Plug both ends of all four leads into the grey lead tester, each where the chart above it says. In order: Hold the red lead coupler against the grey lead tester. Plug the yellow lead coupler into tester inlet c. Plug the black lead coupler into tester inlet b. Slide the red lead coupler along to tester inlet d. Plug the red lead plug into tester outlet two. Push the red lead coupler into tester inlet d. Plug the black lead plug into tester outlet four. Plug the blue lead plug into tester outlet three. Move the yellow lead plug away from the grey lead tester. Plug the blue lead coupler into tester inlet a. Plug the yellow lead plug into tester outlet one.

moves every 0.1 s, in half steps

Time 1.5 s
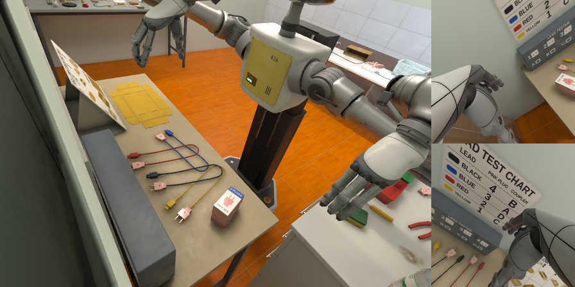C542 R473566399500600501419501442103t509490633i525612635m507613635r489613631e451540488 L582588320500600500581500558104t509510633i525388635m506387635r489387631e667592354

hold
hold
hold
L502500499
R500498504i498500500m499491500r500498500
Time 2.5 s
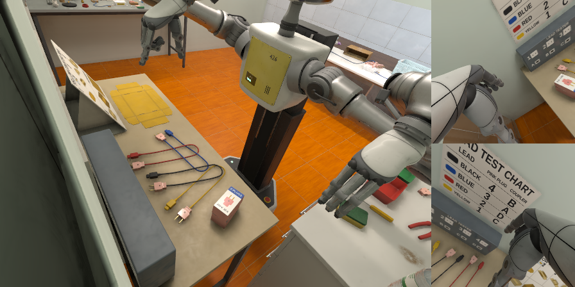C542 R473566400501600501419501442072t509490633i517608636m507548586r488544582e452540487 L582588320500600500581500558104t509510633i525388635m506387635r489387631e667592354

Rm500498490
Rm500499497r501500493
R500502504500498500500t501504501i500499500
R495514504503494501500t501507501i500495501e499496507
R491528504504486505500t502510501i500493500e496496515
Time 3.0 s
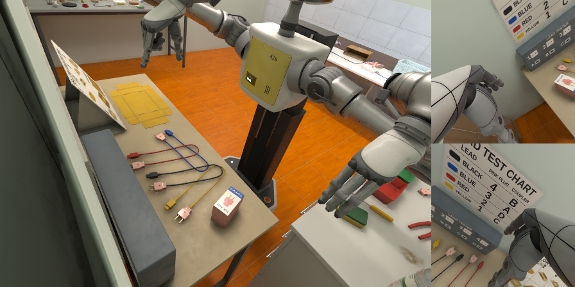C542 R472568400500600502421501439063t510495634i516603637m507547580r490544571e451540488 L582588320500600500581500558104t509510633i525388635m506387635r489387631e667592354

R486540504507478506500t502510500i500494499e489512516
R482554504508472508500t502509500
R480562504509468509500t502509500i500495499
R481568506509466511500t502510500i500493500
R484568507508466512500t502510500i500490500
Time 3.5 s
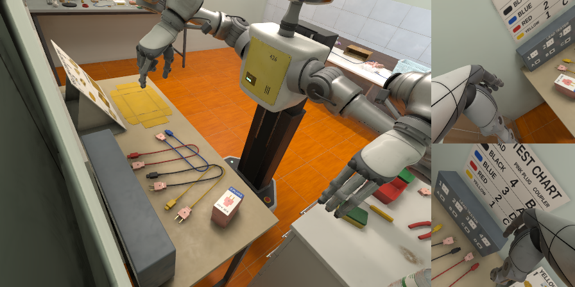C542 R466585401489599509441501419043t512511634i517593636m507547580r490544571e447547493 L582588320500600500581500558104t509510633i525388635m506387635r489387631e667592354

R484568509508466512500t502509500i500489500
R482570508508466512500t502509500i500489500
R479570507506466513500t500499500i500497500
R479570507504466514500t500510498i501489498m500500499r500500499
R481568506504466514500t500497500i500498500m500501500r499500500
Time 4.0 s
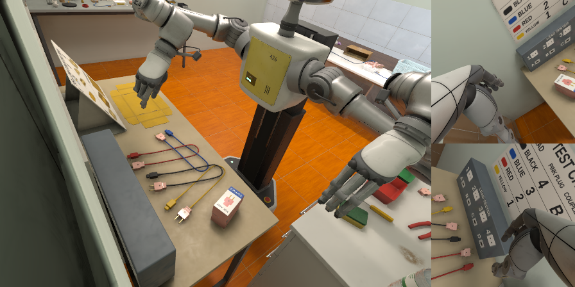C542 R461602402475596510467501406029t513519634i517581635m507547580r490544571e443558499 L582588320500600500581500558104t509510633i525388635m506387635r489387631e667592354

R484568507502466514500t500501500i499497500m500500501
R486568508502466514500t500501501i499501501m500500501r500500501
R484568509500466515500t501513498i501488498m500500499r500500499
R482570508500466515500t503529493i504472492m500500496r500500497
R480572509499468513500t500499500i500502500m499500500r500499500
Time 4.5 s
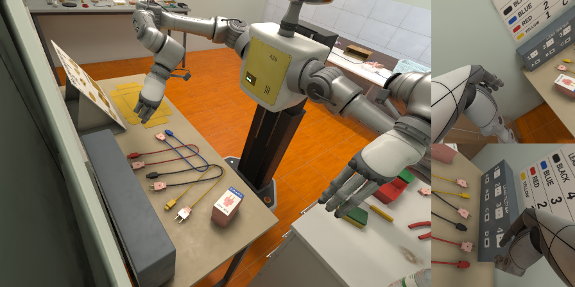C542 R455623403458591500502501400000t517538631i519560631m507547578r489544569e440569506 L582588320500600500581500558104t509510633i525388635m506387635r489387631e667592354

R479578507498466514500m500500502r500500501e493534529
R476584506496466515500t497485503m500500502e496508526
R473588508495466513500e500472511
R474588510496470511500e503464497
R476576511496474511500e503476492
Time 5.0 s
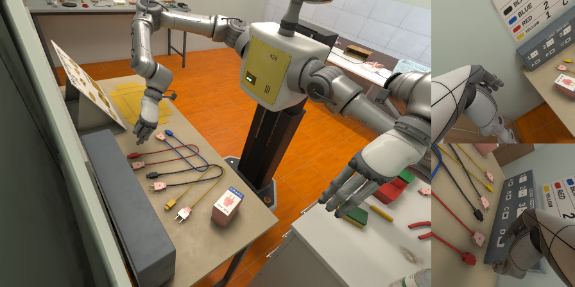C542 R448647403449584484532501405023t514523634i517578635m507547580r489544571e439568511 L582588320500600500581500558104t509510633i525388635m506387635r489387631e667592354

R483560510497480508500e502494490
R488536508497488503500e501498493
R495516504498494501500e501498493 L502496504
hold
hold
hold
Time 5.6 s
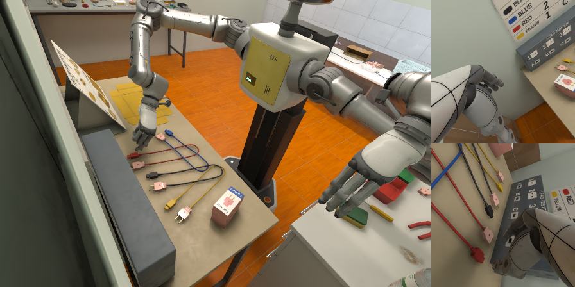C542 R446654404448582478540501408023t514523634i517578635m507547580r489544571e440567510 L582588320500600500581500558104t509510633i525388635m506387635r489387631e667592354

hold
hold
R502498504
R502496505
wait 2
R499502503
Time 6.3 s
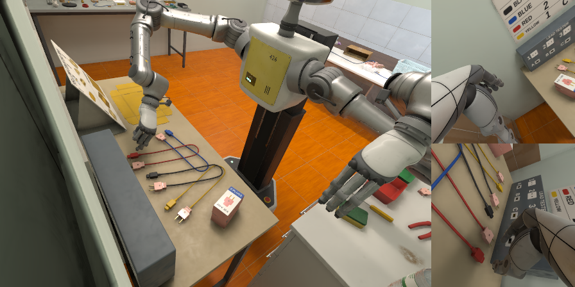C542 R446653404448582478540501408023t514523634i517578635m507547580r489544571e440567510 L582588320500600500581500558104t509510633i525388635m506387635r489387631e667592354

R495512502e501500488
R490526502498500501500e502500484
R487540501e502508479
R487548501498498501500e502518479
R490544502e503516481
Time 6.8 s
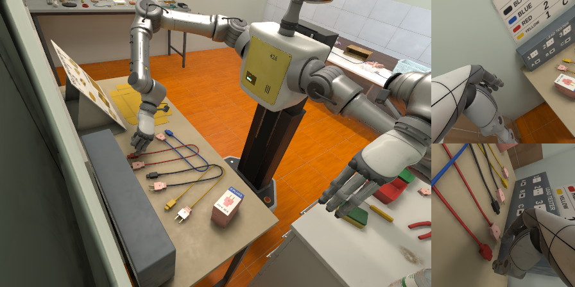C542 R444661404448582477540500408023t514523634i517578635m507547580r489544571e440569506 L582588320500600500581500558104t509510633i525388635m506387635r489387631e667592354

R495536504e503514481
R499526503e502514484
R501520502
hold
hold
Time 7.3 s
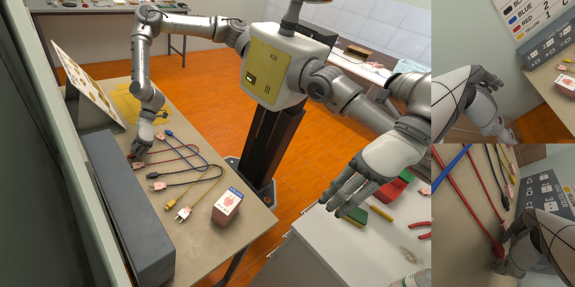C542 R443669404448582477540500408023t514523634i517578635m507547580r489544571e440572504 L582588320500600500581500558104t509510633i525388635m506387635r489387631e667592354

R502498504
hold
Rt500501500i499499500
Rt501504500i500496500
Ri500496500
Rt501504500i500496500
Rt501503500i500496500
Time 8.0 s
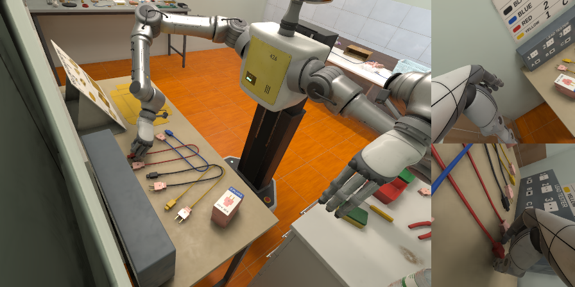C542 R443669404448582477540500409017t515527634i517575635m507547580r489544571e440572504 L582588320500600500581500558104t509510633i525388635m506387635r489387631e667592354

Ri499496500
Rt501503500i500496500
Ri500495500
Rt500503501i500495500
Rt500503501i500495500
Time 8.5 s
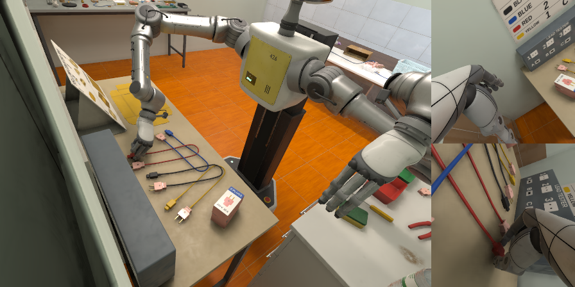C542 R443669404448582477540500409010t515531634i517569636m507547580r489544571e440572504 L582588320500600500581500558104t509510633i525388635m506387635r489387631e667592354

Rt500503500i500495500
Rt500507498i501492498
Rt502524492i504477491m500500497r500500498
Rt505538483i508464481r500500497
Rt505543478i508461477m500500496r500500497
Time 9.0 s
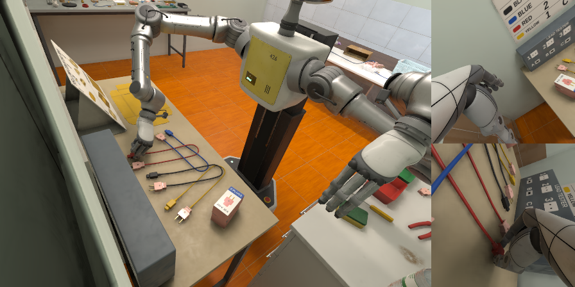C542 R443669404448582477540500409006t516533634i517565635m507547578r489544569e440572504 L582588320500600500581500558104t509510633i525388635m506387635r489387631e667592354

Rt506543478i509460477m500500497r500500497
Rt506542479m500500497r500500497
R501490502t505542479m500500497r500500497
R502480504t505541479m500500497r500501497
R499464507500496500500t505541479m500500497r500501497e505454496
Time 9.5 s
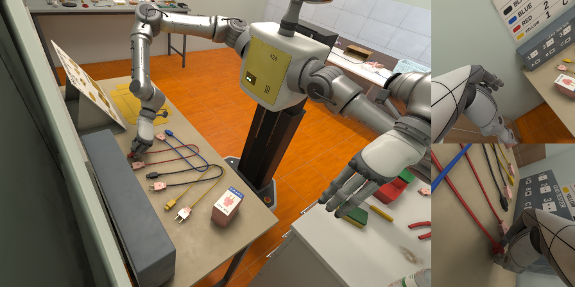C542 R443667404448582477540500409005t516535634i517566635m507547573r489544565e440571505 L582588320500600500581500558104t509510633i525388635m506387635r489387631e667592354

R490452513500492500500t505541479m500500497r500501497e509428491
R481452526500486500500t505541479i509459476m500500497r500501497e512414497
R472460535500478500500t505541479m500500497
R463474530500478500500t505541479m500501498r500501499
R460488518502482499500t505540480i509458476m500501498r500501499
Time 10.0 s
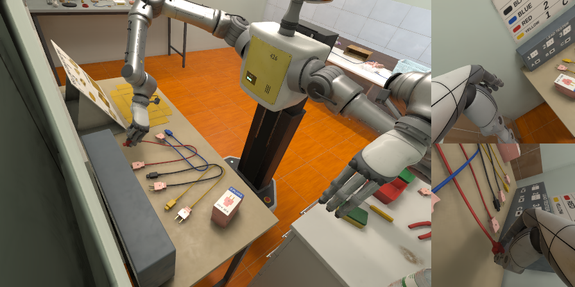C542 R437657409451581469554500416005t516535634i517566635m507548569r489546561e443552505 L582588320500600500581500558104t509510633i525388635m506387635r489387631e667592354

R465498505502488499500t505540480
R473502494t505540480
R487502495t505540480
Rt505540480
Rt505540480
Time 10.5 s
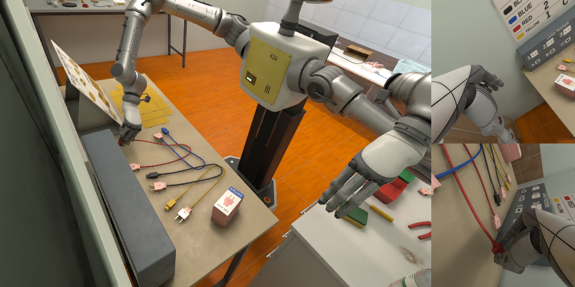C542 R431657409453582467558500419006t516535634i517566635m507548568r489546560e445548500 L582588320500600500581500558104t509510633i525388635m506387635r489387631e667592354

Rt505540480
Rt505540480
Rt505540480
Rt505540480
Rt505540480
Rt505540480
Rt505540480
R496498502499498498500t505540480
R493498499498496496500t505540480
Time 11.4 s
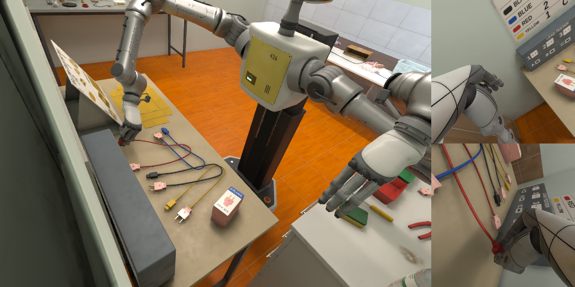C542 R431657409454582466559500419006t516535634i517566635m507548568r489546560e445548500 L582588320500600500581500558104t509510633i525388635m506387635r489387631e667592354

R492498497498496495500t505540480
R494498496498498495500t505540480
R492498497498498496500t504540480
R492498497t504540480
R492498497t504540480
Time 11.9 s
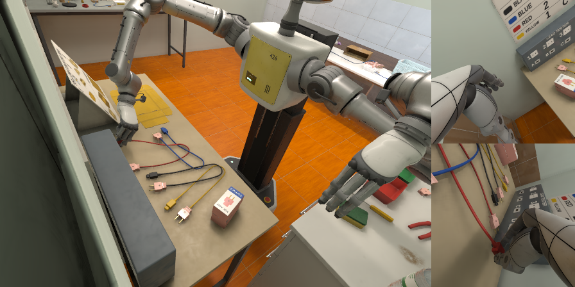C542 R429657407458583464560496420006t516535634i517566635m507548568r489546560e445548497 L582588320500600500581500558104t509510633i525388635m506387635r489387631e667592354

R491496495t504540480
R493498494t504540480
R494498496t504540480
R496498500t504540480
Rt504540480
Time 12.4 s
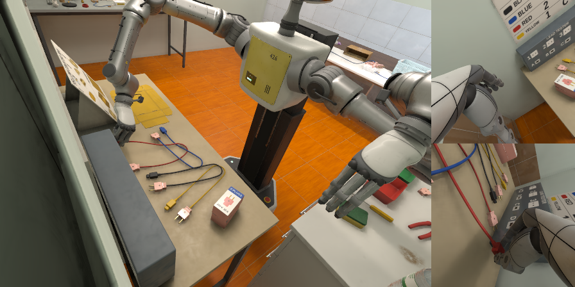C542 R427657405458583464560496420006t516535634i517566635m507548568r489546560e446548495 L582588320500600500581500558104t509510633i525388635m506387635r489387631e667592354

Rt504540480
Rt504540480
Rt504540480
Rt504540480
R498500501t504540480
R495500498t504540480
R493500499499500498500t504540480
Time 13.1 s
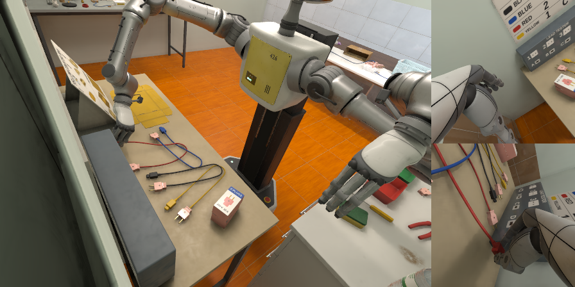C542 R427657405458583464560496420006t516535634i517566635m507548568r489546560e446548495 L582588320500600500581500558104t509510633i525388635m506387635r489387631e667592354

R495500498t504540480
R493502499t504540480
R493502499t504540480
R495500498t504540480
R495498498t504540480i509458475
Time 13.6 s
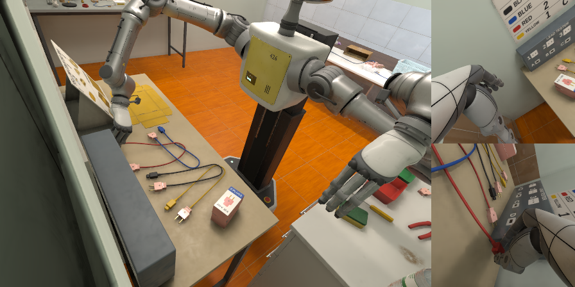C542 R425658404458584464560496420006t516535634i517566635m507548568r489546560e446549493 L582588320500600500581500558104t509510633i525388635m506387635r489387631e667592354

R501498502t504540480
R507496506t504540480
R509494509t504540480
R509492509t504540480
R508494508t504540480
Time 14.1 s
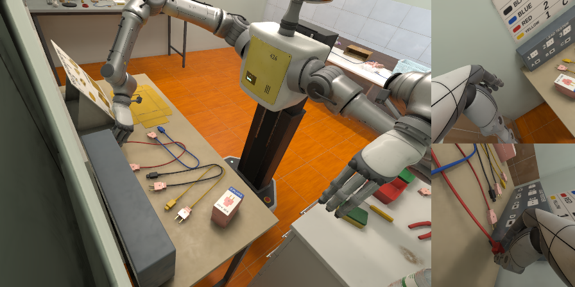C542 R426657405458583464560496420006t516535634i517566635m507548568r489546560e446548494 L582588320500600500581500558104t509510633i525388635m506387635r489387631e667592354

R504496505t504540480
Rt504540480
Rt504540480
Rt504540480
Rt504540480
R502498504498498501500t504540480
R500500504497496499500t504540480
R498500505496496495500t504540480
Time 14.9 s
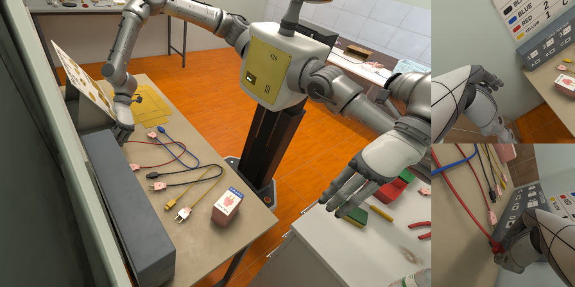C542 R427657405459583463562495421006t516535634i517566635m507548568r489546560e446549495 L582588320500600500581500558104t509510633i525388635m506387635r489387631e667592354

R495500502t504540480
R494500501497498499500t504540480
R495502498t504540480
R495502498t504540480
R492502497t504540480
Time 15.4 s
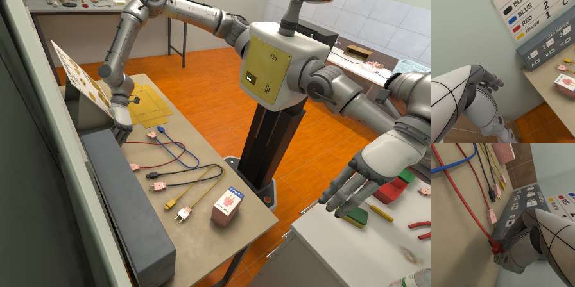C542 R425658404461583460563493422006t516535634i517566635m507548568r489546560e445551495 L582588320500600500581500558104t509510633i525388635m506387635r489387631e667592354

R493502499t504540480
R498500501t504540480
R502498504t504540480
R505496506t504540480
R509494509t504540480
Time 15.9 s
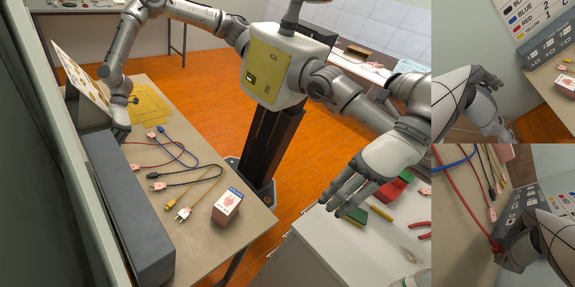C542 R424658404461583460563493422006t516535634i517566635m507548568r489546560e445551495 L582588320500600500581500558104t509510633i525388635m506387635r489387631e667592354

R510494509t504540480
R510494509t504540480
R508494508t504540480
R505496506t504540480
Rt504540480
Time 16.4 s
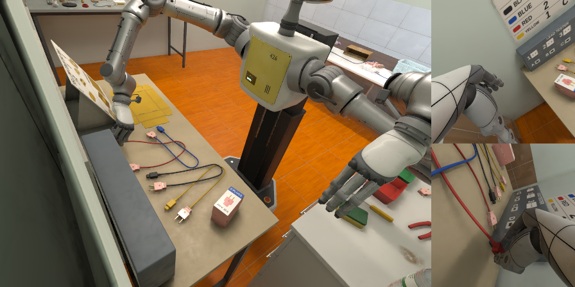C542 R426657405461583460563493422006t516535634i517566635m507548568r489546560e445550497 L582588320500600500581500558104t509510633i525388635m506387635r489387631e667592354

Rt504540480
Rt504540480
Rt504540480
R501498502t504540480
R500498500497500499500t504540480
Rt504540480
R497500499t504540480
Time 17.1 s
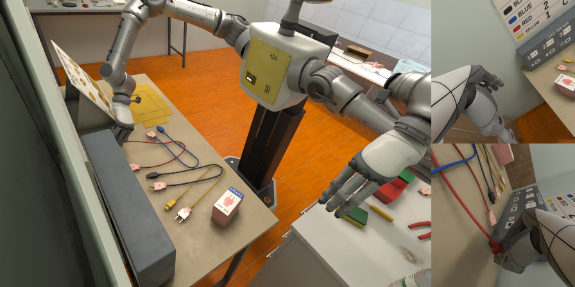C542 R426657405461583460563491422006t516535634i517566635m507548568r489546560e445551497 L582588320500600500581500558104t509510633i525388635m506387635r489387631e667592354

R495502498t504540480
R495502498t504540480
R493502499t504540480
R493502499t504540480
R493500499t503540480
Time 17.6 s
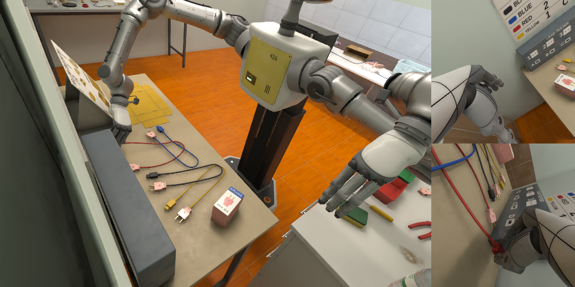C542 R425658404461583460563491422006t516535634i517566635m507548568r489546560e445552496 L582588320500600500581500558104t509510633i525388635m506387635r489387631e667592354

Rt503540480
R501498502t503540480
R506496504t503540480
R509496509t503540480
R509494511t503540480
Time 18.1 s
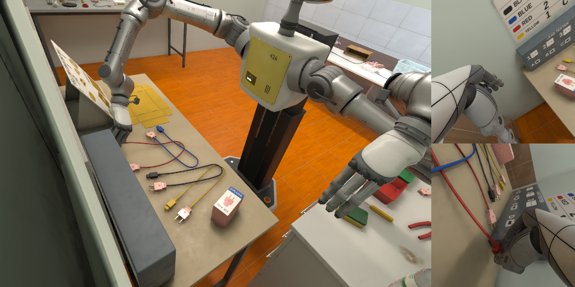C542 R425658404461583460563492423006t516535634i517566635m507548568r489546560e445551496 L582588320500600500581500558104t509510633i525388635m506387635r489387631e667592354

R509494509t503540480
R510494507t503540480
R507498506499500498500t503540480i509457475
Rt503540480
Rt503540481
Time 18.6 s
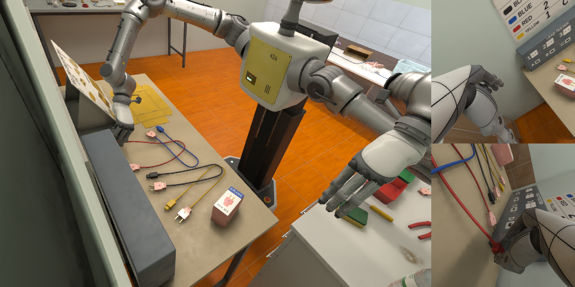C542 R427657405462583459562491422006t516535634i517566635m507548568r489546560e444551498 L582588320500600500581500558104t509510633i525388635m506387635r489387631e667592354

Rt503540481
Rt503540481
Rt503540480 Li499500500m500505500r500501500
Rt503540480 Li496500500m499530495r499519501
Rt503540481 Li494500500m499557473r499551488
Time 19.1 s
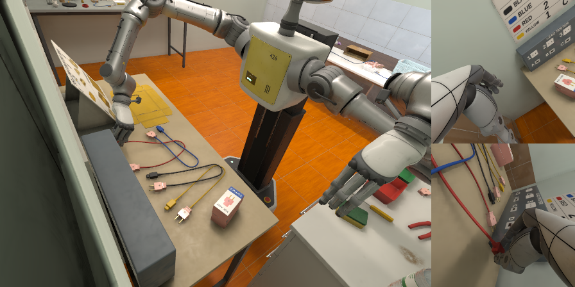C542 R427657405462583459562491422006t516535634i517566635m507548568r489546560e444551498 L582588320500600500581500558096t509510633i522387635m506408633r488399632e667592354

Rt503540481 Li493500500m500555455r500566456
Rt503540481 Lm501531453r501545445
Rt503540481 Lm501510472r502517458
Rt503540481 Lr501501481
Rt503540481 Lm500501497r501501493
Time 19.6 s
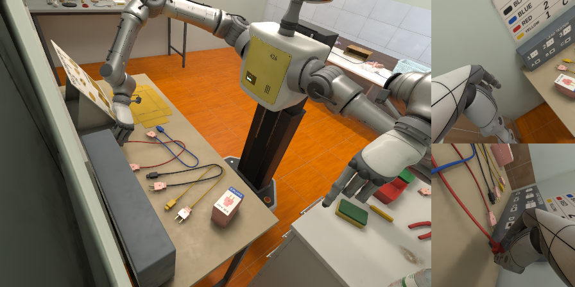C542 R427657405462583459562491422006t516535634i517566635m507548568r489546560e444551498 L582588320500600500581500558073t509510633i517388634m506453582r489457574e667592354

Rt503540481 Lr500500496
Rt503540481
Rt503540481 L492504506497504499500t501495501i500508502
Rt503540481 L477512512495510498500t501491501i499512502
Rt503540481 L459524521493516494500t502489501i500514501
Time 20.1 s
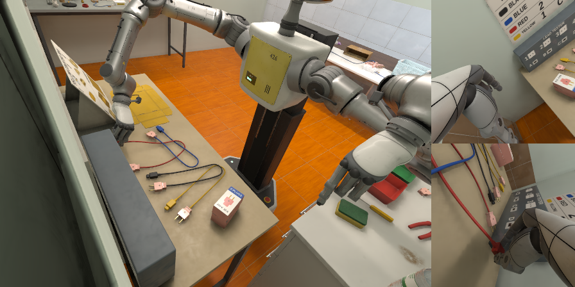C542 R427657405462583459562491422006t516535634i517566635m507548568r489546560e444551498 L579590321501600498584500554061t510503634i516398636m506453581r489457571e667592354

Rt503540481 L444536527490524493500t502490500i500511500
Rt503540481 L433544532487528495500t501491500i500509500
Rt503540481 L428552534485532496500t502491500i500509500
Rt503540481 L422556537482534495500t502490500i500510500
Rt503540481 L419556538483534497500t502491500i500510500
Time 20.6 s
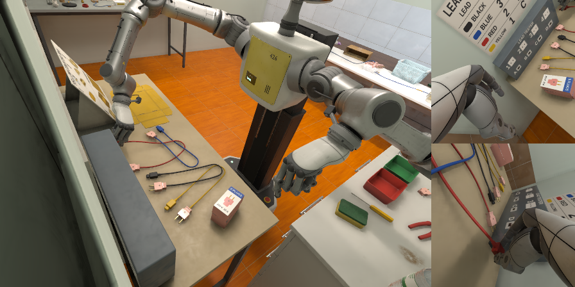C542 R427657405462583459562491422006t516535634i517566635m507548568r489546560e444551498 L559604329506598483596499528038t512488634i516414636m506453581r489457571e663586350

Rt503540481 L419556538484534498500t502491500i500506500
Rt503540481 L422554537483534501500t502491500i500505500
Rt503540481 L425554538481534502500t500501500
Rt503540481 L427554537482534504500t500493499i501514498m500500498r500500499e442538467
Rt503540481 L425556538484536503500t500501500i500503500m500499500r500500501e433582466
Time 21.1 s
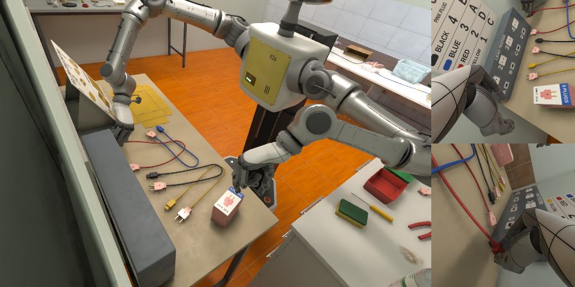C542 R427658405462583459562491422006t516535634i517566635m507548568r489546560e445551498 L539620337500594467600499498023t514479634i517426635m506453579r489457571e651581343

Rt503540481 L423556539484536503500t500497500r500500501
R501496502t503540481 L421554539483534505500t500498500m500500501
Rt503540481 L419554540483534505500
Rt503540481 L419554538484534507500
Rt503540481 L419558538484532507500
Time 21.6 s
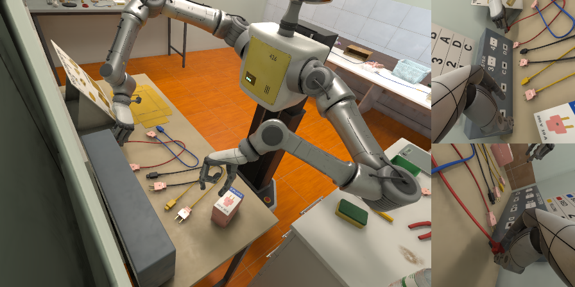C542 R427657405462583459562491422006t516535634i517566635m507548568r489546560e445551498 L516635346484588455594500467023t514477634i517422636m507453580r489457572e631604338

Rt503540481 L419562538485530506500
Rt503540481 L419560538488528508500
Rt503540481 L422556537488524508500
Rt503540481 L429554532490522507500
Rt503540481 L442544526492518508500
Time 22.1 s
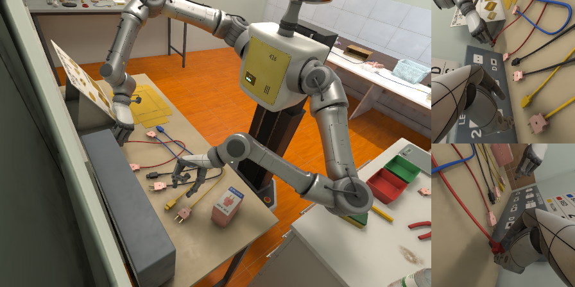C542 R427657405462583459562491422006t516535634i517566635m507548568r489546560e445551498 L495651354469582451584499446023t514477634i517422636m507453580r489457572e613622341

Rt503540481 L460530518494512507500
Rt503540481 L477518512495508504500
Rt503540481 L490506507
Rt503540481
Rt503540481
Rt503540481
Rt503540481
Rt503540481
Rt503540481 L503496501
